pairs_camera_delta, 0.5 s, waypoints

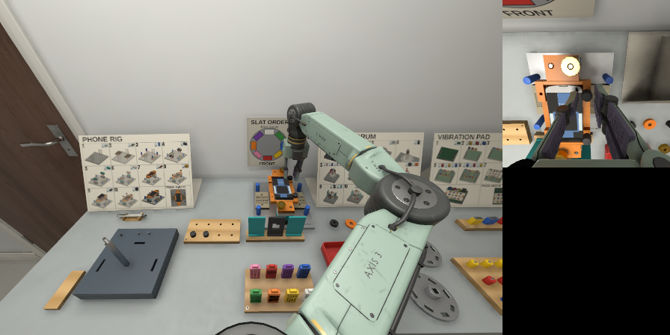R 160 28 702, 0 81 59, 100 1 -1, 27. Base. Head 0 36. Camera 557, 0 -81 -59

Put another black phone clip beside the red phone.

position x=-79 y=+16 z=-52 grip=+4 | head pan=+0.1 tilt=+0.0
